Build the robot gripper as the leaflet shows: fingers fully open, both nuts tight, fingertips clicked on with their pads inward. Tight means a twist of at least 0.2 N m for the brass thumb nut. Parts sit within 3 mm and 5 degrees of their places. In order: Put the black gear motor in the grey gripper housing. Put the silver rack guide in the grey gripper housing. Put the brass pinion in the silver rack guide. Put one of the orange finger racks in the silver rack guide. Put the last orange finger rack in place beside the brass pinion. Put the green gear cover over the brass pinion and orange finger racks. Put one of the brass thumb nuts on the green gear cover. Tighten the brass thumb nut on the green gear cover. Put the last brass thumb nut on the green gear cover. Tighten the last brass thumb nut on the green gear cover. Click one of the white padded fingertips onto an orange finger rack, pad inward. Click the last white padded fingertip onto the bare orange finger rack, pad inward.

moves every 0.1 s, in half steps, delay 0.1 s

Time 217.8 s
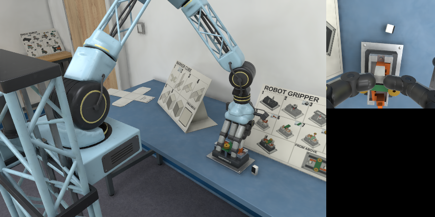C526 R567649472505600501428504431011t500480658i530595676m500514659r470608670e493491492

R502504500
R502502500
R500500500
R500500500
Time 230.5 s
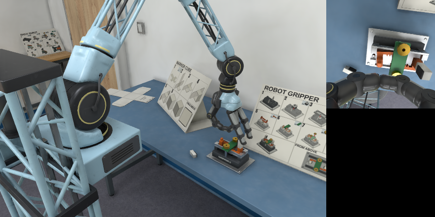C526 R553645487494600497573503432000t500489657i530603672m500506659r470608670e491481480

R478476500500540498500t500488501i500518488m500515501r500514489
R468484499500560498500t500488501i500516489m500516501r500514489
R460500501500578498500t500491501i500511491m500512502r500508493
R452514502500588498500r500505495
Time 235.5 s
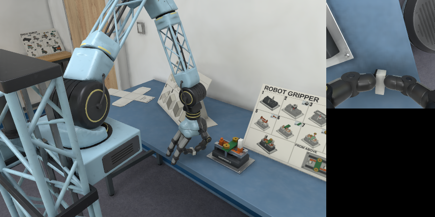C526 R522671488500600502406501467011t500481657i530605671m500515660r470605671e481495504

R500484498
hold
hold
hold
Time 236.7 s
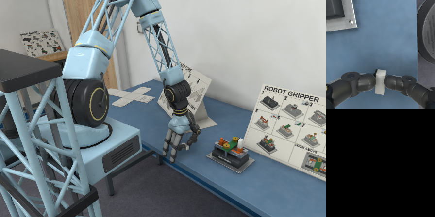C526 R515670497512599503416512447011t500481657i530599675m500515659r470599675e467494510

hold
R498514504
R498526506502500498500
R498528504
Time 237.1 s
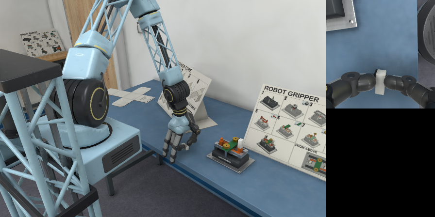C526 R515671497512599504416512447011t500481657i530599675m500515659r470599675e466495511

R498520502
R500512500
R500508500
R500506502
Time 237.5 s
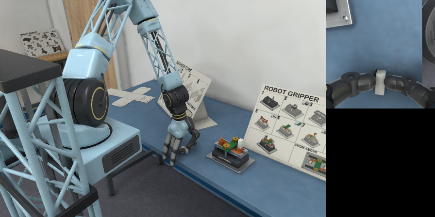C526 R514676497513599504416513447011t500481657i530599675m500515659r470599675e464501516

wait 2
Rt500505498m500492497
Rt500500501m500499500
Rt500499500m500501500
hold
Rt500498500m500501500
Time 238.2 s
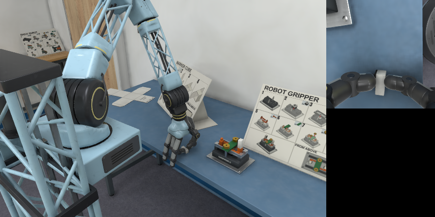C526 R514676497513599505416514447011t500481657i530599675m500516659r470599675e464502517

Rt500498501m500501500
Rt500494501m500505500
Rt500494501m500505500
Rt500494500
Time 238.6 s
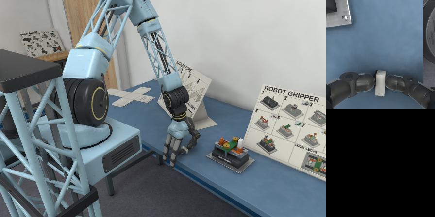C526 R514676498513599505416513447016t500478657i530599675m500518659r470599675e464502517

Rt500499500i500511494r500511494
Rt500501501i500515491r500514491
R500498500i500514491r500513492
R500496500m500501501r500513489
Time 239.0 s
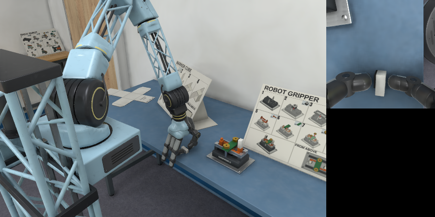C526 R514677498513599504416513447024t500474657i530608670m500522659r470608670e464502517

R500490500i500511491r500513490
R498468500i500511491r500511491e488470479
R496436498r500509493e458446469
R494430496500500504500i500505496e459444465
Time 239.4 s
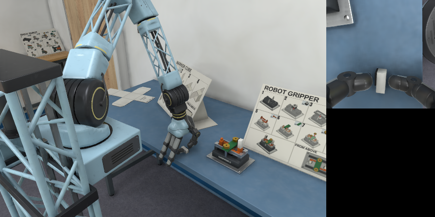C526 R514674498513599505416513447023t500475658i530619662m500522660r470619662e463499515

R498452500497500510500i500503497r500504496e491458467
R506476502495500514500e514478475
R512484503495500516500e511494491
R506484498493500515500e498506504
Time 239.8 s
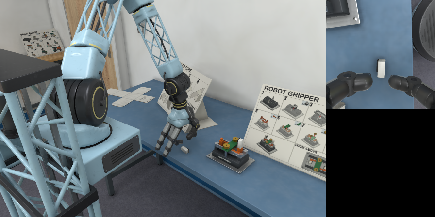C526 R514663498508600503416508446023t500475658i530624658m500522660r470624657e459490508

Re493506508
R502496498498500504500
hold
hold
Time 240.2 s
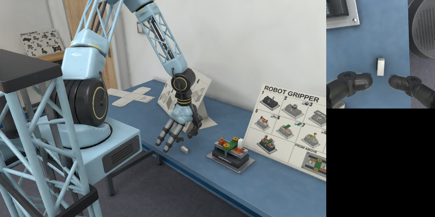C526 R514661497500600500416501446023t500475658i530625657m500522660r470625657e459491509

R502506500509500509500e533504495
R502512498521498516500
R506516496527498520500e595506471
R504514494528498522500e597512471
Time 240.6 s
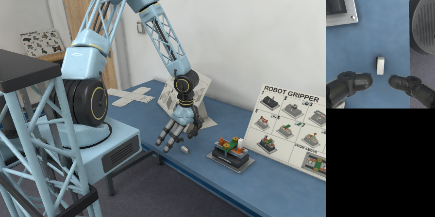C526 R514662498495600506416499446023t500475658i530625657m500522660r470625657e465491507

R500512496528498522500
R502512496528500522500
R504512496529500520500
R502514496529498520500
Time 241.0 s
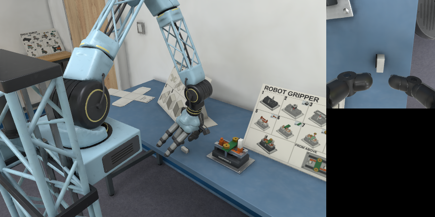C526 R515665497481595525417497445023t500475658i530625657m500522660r470625657e484494502

R502514498530498522500
R504514496530500522500
R504514496528500522500
R502514496527498520500e580556474
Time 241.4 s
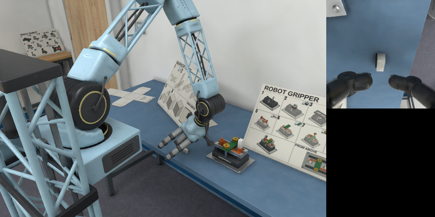C526 R515667497467585542418496444023t500475658i530625657m500522660r470625657e502502496

R500510498519498514500
hold
hold
hold
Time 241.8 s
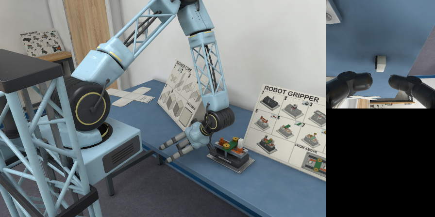C526 R515669497459575552418496442023t500475658i530625657m500522660r470625657e513510492

R498508502500502500500
R496516502500502502500
R496526504500502502500
R500530502
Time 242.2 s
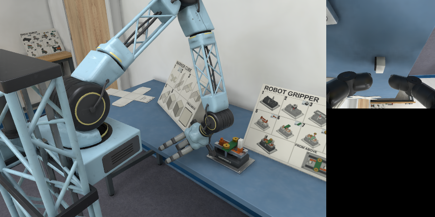C526 R514671497459575552418495443023t500475658i530625657m500522660r470625657e514511493

R500524500
R500516498
R500508500
R500504500
